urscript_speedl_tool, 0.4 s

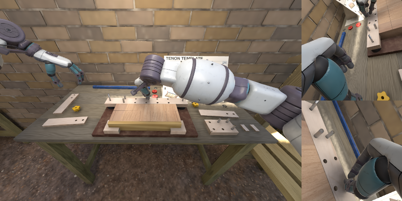R -24 335 495, 22 94 27, -56 -10 82, 0, tips 23 45 153, 25 71 155, 9 55 78. L -444 253 502, 0 100 1, -90 0 -44, 68, tips 21 -14 153, 29 -102 155, 6 -102 155. Camera 428, 0 60 80, 100 0 0

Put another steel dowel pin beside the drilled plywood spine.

speedl(in_tool([0.000, 0.000, 0.000, 0.00, 0.00, 0.00]), a=5) # right
rq_move(232) # right
set_thumb([-0.003, -0.018, 0.000]) # right
set_index([-0.004, 0.017, 0.000]) # right
set_middle([0.000, 0.000, 0.016]) # right
speedl(in_tool([0.000, 0.000, 0.000, 0.00, 0.00, 0.00]), a=5) # left
rq_move(109) # left
set_thumb([0.000, 0.000, 0.000]) # left
set_index([0.000, 0.000, 0.000]) # left
set_middle([0.000, 0.000, 0.000]) # left
